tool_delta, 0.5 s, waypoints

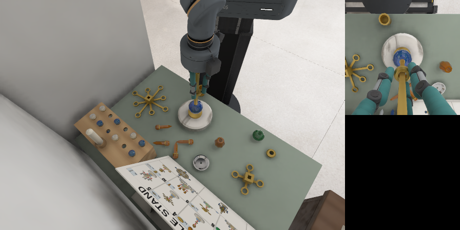R 45 527 397, 0 100 0, 100 0 2, 31. Base. Camera 706, -6 86 50, 100 7 0

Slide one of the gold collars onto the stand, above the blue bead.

R501501507500500500537 B500500500
